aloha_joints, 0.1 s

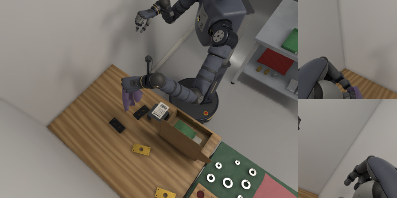R joints 30 13 -31 137 13 -72 24, 496 -2 503, 58 41 -70, 62 33 71, 13, tips 15 27 124, 15 67 126, 7 44 74, -10 40 66, -22 39 60. L joints 39 39 7 100 59 -84 28, 605 344 502, 26 -53 -80, -96 -16 -21, 0, tips 16 -39 125, 17 -52 126, 7 -45 63, -10 -43 56, -22 -42 51. Torso joints 901. Base. Camera 517 907 1386, -2 -45 -89, -99 13 -5
[0.686, 0.686, 0.116, 1.742, 1.027, -1.471, 0.485, 0.00, 0.016, -0.039, 0.125, 0.017, -0.052, 0.126, 0.007, -0.045, 0.063, -0.010, -0.043, 0.056, -0.022, -0.042, 0.051, 0.529, 0.227, -0.534, 2.389, 0.225, -1.255, 0.416, 0.14, 0.015, 0.027, 0.124, 0.015, 0.067, 0.126, 0.007, 0.044, 0.074, -0.010, 0.040, 0.066, -0.022, 0.039, 0.060, 0.901, 0.000, 0.000, 0.000]

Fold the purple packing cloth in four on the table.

[0.693, 0.682, 0.109, 1.737, 1.026, -1.469, 0.483, 0.01, 0.017, -0.058, 0.118, 0.019, -0.034, 0.118, 0.007, -0.045, 0.062, -0.010, -0.043, 0.056, -0.021, -0.041, 0.052, 0.530, 0.224, -0.538, 2.387, 0.225, -1.254, 0.415, 0.14, 0.015, 0.027, 0.125, 0.015, 0.067, 0.126, 0.007, 0.044, 0.075, -0.010, 0.040, 0.066, -0.021, 0.039, 0.059, 0.901, 0.000, 0.000, 0.005]
